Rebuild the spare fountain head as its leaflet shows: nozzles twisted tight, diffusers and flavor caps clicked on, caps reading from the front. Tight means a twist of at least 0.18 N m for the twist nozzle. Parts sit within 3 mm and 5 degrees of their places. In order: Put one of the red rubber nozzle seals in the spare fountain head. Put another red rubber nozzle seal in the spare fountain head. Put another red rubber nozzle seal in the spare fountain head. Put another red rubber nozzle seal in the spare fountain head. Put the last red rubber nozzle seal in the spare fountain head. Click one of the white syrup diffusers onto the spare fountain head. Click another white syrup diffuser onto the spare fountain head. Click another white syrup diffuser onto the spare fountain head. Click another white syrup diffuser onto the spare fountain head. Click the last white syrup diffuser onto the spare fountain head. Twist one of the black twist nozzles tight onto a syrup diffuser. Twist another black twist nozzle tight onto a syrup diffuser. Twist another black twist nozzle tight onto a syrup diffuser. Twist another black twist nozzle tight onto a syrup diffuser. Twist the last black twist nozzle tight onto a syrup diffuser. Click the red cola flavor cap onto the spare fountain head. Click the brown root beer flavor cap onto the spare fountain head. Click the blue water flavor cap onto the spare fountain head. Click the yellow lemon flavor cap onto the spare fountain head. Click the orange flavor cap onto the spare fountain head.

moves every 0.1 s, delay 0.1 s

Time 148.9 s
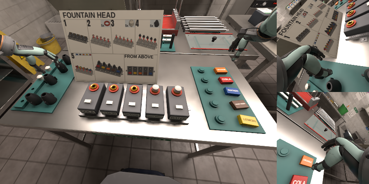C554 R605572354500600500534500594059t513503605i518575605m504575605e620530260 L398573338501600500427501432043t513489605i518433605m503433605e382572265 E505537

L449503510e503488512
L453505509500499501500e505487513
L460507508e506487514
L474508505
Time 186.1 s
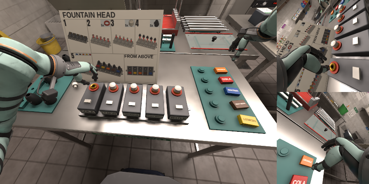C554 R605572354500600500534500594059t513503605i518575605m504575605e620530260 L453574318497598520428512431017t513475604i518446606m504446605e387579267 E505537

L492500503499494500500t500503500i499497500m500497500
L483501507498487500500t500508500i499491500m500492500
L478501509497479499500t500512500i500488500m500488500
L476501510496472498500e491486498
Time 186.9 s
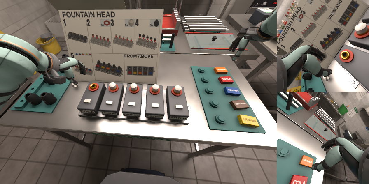C554 R605572354500600500534500594059t513503605i518575605m504575605e620530260 L436576326493600507485506401041t513487604i518434606m504433605e380568264 E505537

L476503510497469496500e497484502
L476504510498470496500e498485502
L477506509499472496500e498489502
L479508508500475496500e499494502
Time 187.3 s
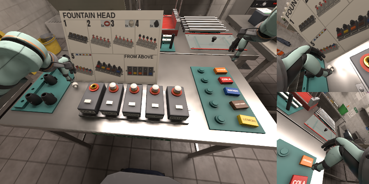C554 R605572354500600500534500594059t513503605i518575605m504575605e620530260 L426579331498600501531501405041t513488604i518434606m504433605e378561264 E505537

L484509506500484498500e501501501
L490509503500494500500
L496507500
L500504499500500500500
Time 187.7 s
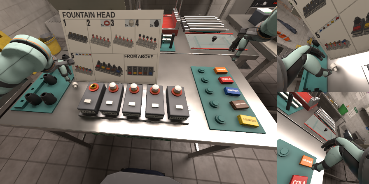C554 R605572354500600500534500594059t513503605i518575605m504575605e620530260 L421583333500600500545500410041t513488604i518434606m504433605e378562263 E505537

L501502499
L500501499
hold
hold
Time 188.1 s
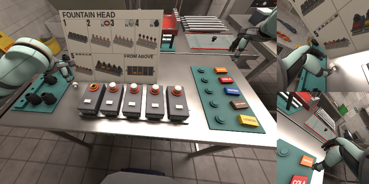C554 R605572354500600500534500594059t513503605i518575605m504575605e620530260 L421584333500600500545500411041t513488604i518434606m504433605e378563263 E505537

hold
L500506498
L501514497
L500517497
L500517498
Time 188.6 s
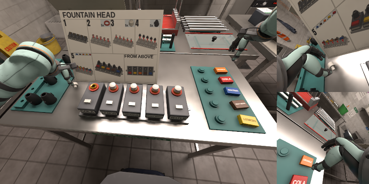C554 R605572354500600500534500594059t513503605i518575605m504575605e620530260 L421589332500600500545500411041t513488604i518434606m504433605e378566262 E505537

L500515499
L500511499
L500506499
L500503499
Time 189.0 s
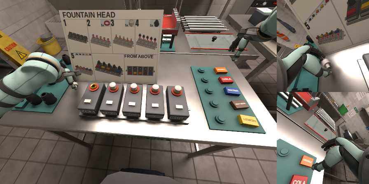C554 R605572354500600500534500594059t513503605i518575605m504575605e620530260 L421595332500600500545500411041t513488604i518434606m504433605e378569261 E505537

L500501499
hold
hold
Lt500497500i500503500m500503500
Lt500494500i500505500m500505500
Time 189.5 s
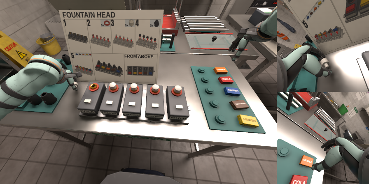C554 R605572354500600500534500594059t513503605i518575605m504575605e620530260 L421596332500600500545500411041t513487604i518434606m504434605e378570260 E505537

Li500506500m500505500
Li500506500m500505500
Lt500496500i500506500m500505500
Li500506500m500505500
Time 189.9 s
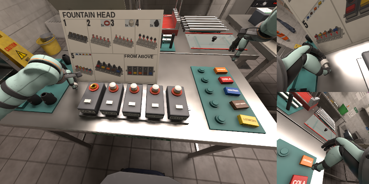C554 R605572354500600500534500594059t513503605i518575605m504575605e620530260 L421596332500600500545500411029t513482604i518441606m504440606e378570260 E505537

Lt500501500i500506500m500501500
Lt500497499i500503499m500501499
Lt501492499i499504499m500502499
Lt501487498i499505498m500504499
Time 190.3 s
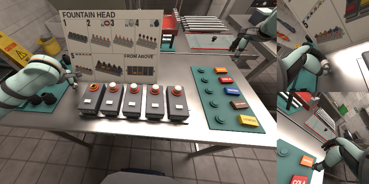C554 R605572354500600500534500594059t513503605i518575605m504575605e620530260 L421596332500600500545500411028t513483604i518444606m504441605e378570260 E505537

L500498498t501490498m500503499
L501493496500499500500t501490498i500507498m500504499e502501503
L504488492500497500500t500491498
L508491485500492500500
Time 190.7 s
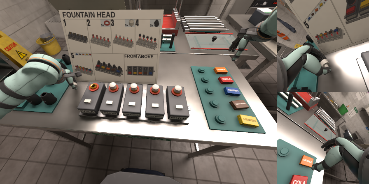C554 R605572354500600500534500594059t513503605i518575605m504575605e620530260 L422594331500600500547500411026t513481604i518444605m504441605e378569261 E505537

L510495479500486500500t500490498
L510498478500484500500m500505499
L509500480500486500500t500489498i499507498
L506503486500491500500
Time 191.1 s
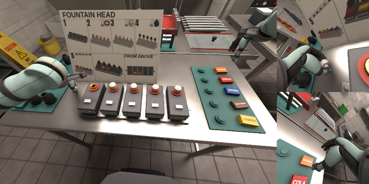C554 R605572354500600500534500594059t513503605i518575605m504575605e620530260 L426593322500600501564501423026t513481604i518444605m503442605e378561264 E505537

L503504492499496500500
L501504496
L500503498
L500501498
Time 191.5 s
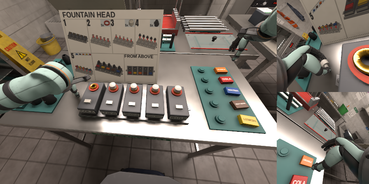C554 R605572354500600500534500594059t513503605i518575605m504575605e620530260 L427596320500600500567500426026t513481604i518444605m503442605e378561265 E505537

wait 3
Lt500494499i500503499m500502499
Lt500500499i500501500m500501500
Lt500501500i500499500m500499500
Lt500502500i500498500m500498500
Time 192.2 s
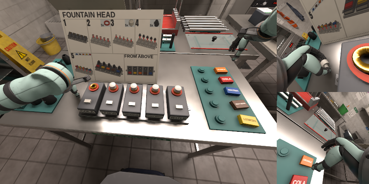C554 R605572354500600500534500594059t513503605i518575605m504575605e620530260 L427596320500600500567500425028t512483604i518443605m503441606e378561264 E505537

Lt500502500i500497500m500497500
Lt500502500i500497500m500497500
Lt500504500i500493500m500494500
Lt500503500
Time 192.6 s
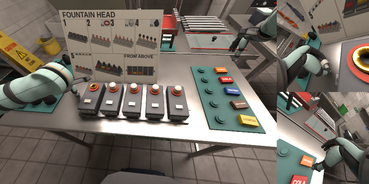C554 R605572354500600500534500594059t513503605i518575605m504575605e620530260 L427596320500600500567500425034t512485604i518439605m503437606e378561264 E505537

Lm500497500
Li500498500
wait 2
L500496499
L500490499
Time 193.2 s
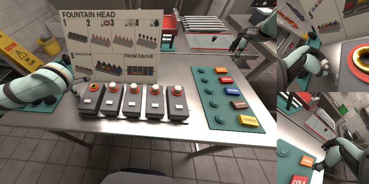C554 R605572354500600500534500594059t513503605i518575605m504575605e620530260 L427595320500600500567500425040t512487604i518435605m503434606e378560265 E505537

L500485499
L500481499e500483504
L499482499e498482502
L497487499
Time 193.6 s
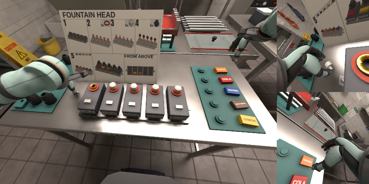C554 R605572354500600500534500594059t513503605i518575605m504575605e620530260 L427589320500600500567500425040t512487604i518435605m503434606e378553265 E505537

L497493499500506500500
L499497499501516500500
L500499498502525499500e492523479
L500499498502531498500
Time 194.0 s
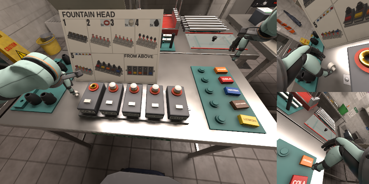C554 R605572354500600500534500594059t513503605i518575605m504575605e620530260 L426587320501600501549501413040t512487604i518435605m503434606e375557259 E505537

L499499498503536497500e493535468
L499499499504541495500
L497499500504542491500e504547470
L496499500502542487500
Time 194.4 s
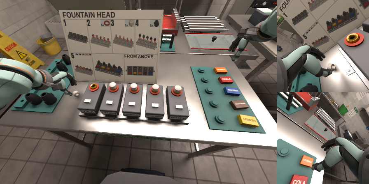C554 R605572354500600500534500594059t513503605i518575605m504575605e620530261 L426587320511599503492503400040t512487604i518435605m503434606e373574245 E505537

L497500500499539483500e512532495
L498500501496534479500
L498500502493529478500
L498499502490522479500e511506521
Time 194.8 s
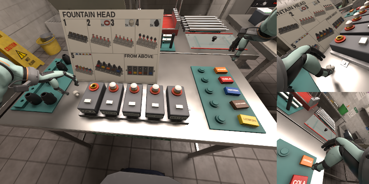C554 R605572354500600500534500594059t513503605i518575605m504575605e620530260 L426587320538591485444509418040t512487604i518435605m503434606e377582245 E505537

L499500501488515480500
L499500501488510482500
L499500500489507485500
L499500500491505488500
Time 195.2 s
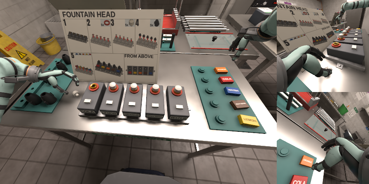C554 R605571354500600500534500594059t513503605i518575605m504575605e620530260 L426587320557573462433514427040t512487604i518435605m503434606e380583252 E505537

L499500500493502492500
L500499499
L501498498499500499500
hold
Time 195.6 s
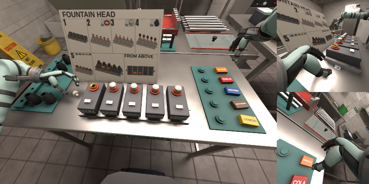C554 R605571354500600500534500594059t513503605i518575605m504575605e620530260 L426587320561566456433514427040t512487604i518435605m503434606e381583253 E505537

hold
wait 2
L500505499
L500511498501499500500
L500513498
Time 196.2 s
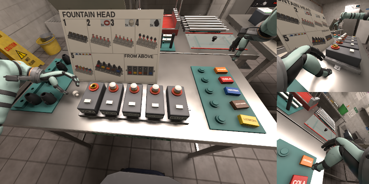C554 R605571354500600500534500594059t513503605i518575605m504575605e620530260 L426589320561566456433514427040t512487604i518435605m503434606e381585253 E505537

L500513499
L500510499
L500507499
L500504499
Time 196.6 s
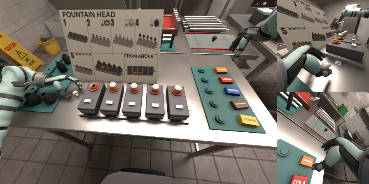C554 R605571354500600500534500594059t513503605i518575605m504575605e620530260 L426595320562566457433515427040t512487604i518435605m503434606e383587252 E505537

L500502499
hold
hold
hold
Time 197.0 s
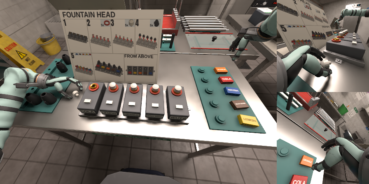C554 R605572354500600500534500594059t513503605i518575605m504575605e620530260 L426596320562566457433515427040t512487604i518435605m503434606e383587252 E505537

Lt500495500i500505500m500506500
hold
Lt500495500i500505500m500506500
Lt500496500i500505500m500506500
Lt500496500i500505500m500506500
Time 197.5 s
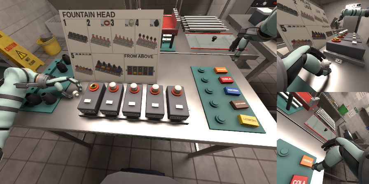C554 R605572354500600500534500594059t513503605i518575605m504575605e620530261 L426596320562566457433515427030t512483604i518440605m503440606e383587252 E505537

Lt500496500i500505500m500506500
Lt500496500i500505500m500506499
Lt500496500i500505500m500506499
Lt500501500i500505500m500501500
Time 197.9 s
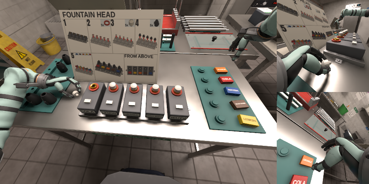C554 R605572354500600500534500594059t513503605i518575605m504575605e620530261 L426596320562566457433515427021t513480605i518445605m503446606e383587252 E505537

Lt500497499i500502499m500501499
Lt501492499i500503499m500502499
Lt501487497i500505498m501504498
hold
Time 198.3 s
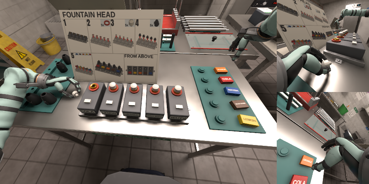C554 R605572354500600500534500594059t513503605i518575605m504575605e620530261 L426596320562566457433515427020t513479605i518447605m503447605e383587252 E505537

Lt501488497i499507498m500505498
hold
hold
hold
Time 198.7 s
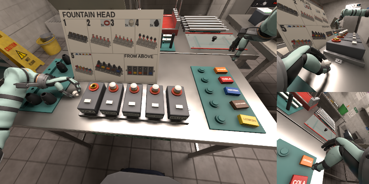C554 R605572354500600500534500594059t513503605i518575605m504575605e620530260 L426596320562566457433515427019t513478604i517446605m503447605e383587252 E505537

hold
L500494499e502501503
L500487499e500497504
L501478499e497491504
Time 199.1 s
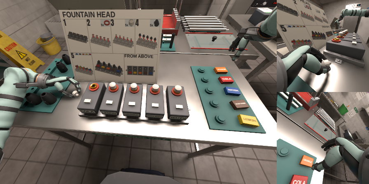C554 R605571354500600500534500594059t513503605i518575605m504575605e620530260 L426595320562566457433514427019t513478604i517446605m503447605e383587252 E505537

L500472498e495487505
L500471498e495487506
L500472499
L500476500
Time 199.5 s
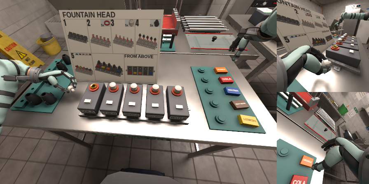C554 R605571354500600500534500594059t513503605i518575605m504575605e620530260 L426584320561566457433514427019t513478604i517446605m503447605e380581254 E505537

L500483499
L501489498t500489497i500508498m501505499
hold
hold
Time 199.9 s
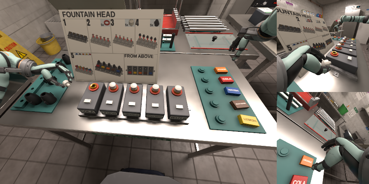C554 R605571354500600500534500594059t513503605i518575605m504575605e620530260 L426577320561566457433514427019t513478604i518447605m503447605e379578254 E505537

hold
hold
L504493499501498505500
L508487498503496511500
